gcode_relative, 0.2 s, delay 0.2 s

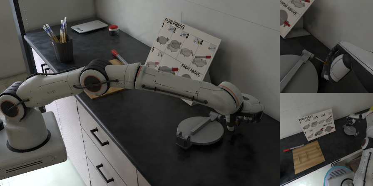R 802 -330 21, 14 18 -97, 89 40 21, 2, tips 25 49 154, 26 81 156, 9 63 92, -15 60 82, -31 58 74. Base. Camera 107 -1233 798, 29 82 -49, 93 -36 -6

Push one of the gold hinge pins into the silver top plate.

G91 G1 X-0.6 Y1.7 Z0.4 A0.0 B0.0 C0.0 S0.5
